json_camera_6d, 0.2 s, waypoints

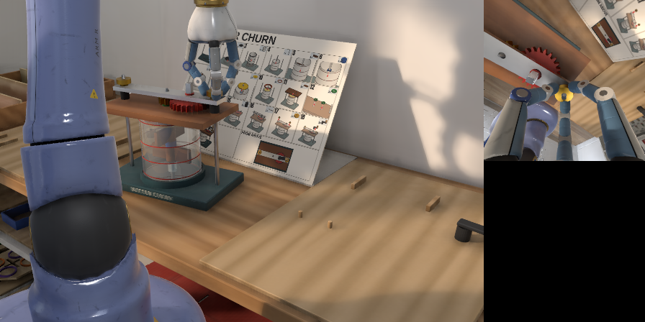R -50 -130 975, 2 92 39, 91 14 -38, 21, tips 0 -18 146, 17 6 146, -16 11 146. Base. Camera 475, -1 -92 -39
{"arm": {"position": [-0.050, -0.130, 0.975], "rotation": [0.404, -0.364, 0.839, 0.915, 0.145, -0.378], "gripper": 0.021, "thumb": [0.000, -0.018, 0.146], "index": [0.017, 0.006, 0.146], "middle": [-0.016, 0.011, 0.146]}, "base": [0.000, 0.000, 0.000]}

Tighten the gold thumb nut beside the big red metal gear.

{"arm": {"position": [-0.050, -0.131, 0.975], "rotation": [0.407, -0.364, 0.838, 0.913, 0.148, -0.379], "gripper": 0.023, "thumb": [0.000, -0.019, 0.146], "index": [0.017, 0.008, 0.146], "middle": [-0.017, 0.010, 0.146]}, "base": [0.000, 0.000, 0.000]}
